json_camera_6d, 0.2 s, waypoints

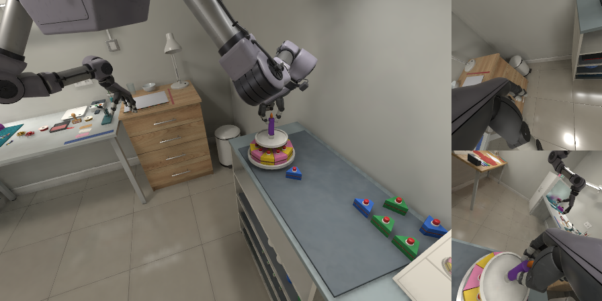R 178 -120 835, 11 81 58, -99 5 12, 18, tips 15 30 124, 22 63 126, 5 62 126, -11 40 66, -27 38 59. L -486 -186 1022, -9 94 34, -51 25 -82, 96, tips 15 12 123, 26 -105 124, 5 -106 125, -16 -106 122, -40 -102 103. Base. Camera 604, -11 -81 -58
{"right": {"position": [0.178, -0.120, 0.835], "rotation": [-0.063, 0.589, -0.805, -0.992, 0.055, 0.118], "gripper": 0.018, "thumb": [0.015, 0.030, 0.124], "index": [0.022, 0.063, 0.126], "middle": [0.005, 0.062, 0.126], "ring": [-0.011, 0.040, 0.066], "little": [-0.027, 0.038, 0.059]}, "left": {"position": [-0.486, -0.186, 1.022], "rotation": [0.855, 0.243, -0.459, -0.512, 0.248, -0.822], "gripper": 0.096, "thumb": [0.015, 0.012, 0.123], "index": [0.026, -0.105, 0.124], "middle": [0.005, -0.106, 0.125], "ring": [-0.016, -0.106, 0.122], "little": [-0.040, -0.102, 0.103]}, "base": [0.000, 0.000, 0.000]}

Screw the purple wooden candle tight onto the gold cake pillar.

{"right": {"position": [0.178, -0.119, 0.835], "rotation": [-0.407, 0.570, -0.714, -0.907, -0.156, 0.392], "gripper": 0.001, "thumb": [0.016, 0.045, 0.121], "index": [0.022, 0.057, 0.124], "middle": [0.005, 0.055, 0.123], "ring": [-0.011, 0.040, 0.063], "little": [-0.027, 0.038, 0.056]}, "left": {"position": [-0.485, -0.186, 1.022], "rotation": [0.855, 0.244, -0.459, -0.512, 0.248, -0.822], "gripper": 0.096, "thumb": [0.015, 0.012, 0.123], "index": [0.026, -0.105, 0.124], "middle": [0.005, -0.106, 0.125], "ring": [-0.016, -0.106, 0.122], "little": [-0.040, -0.102, 0.103]}, "base": [0.000, 0.000, 0.000]}
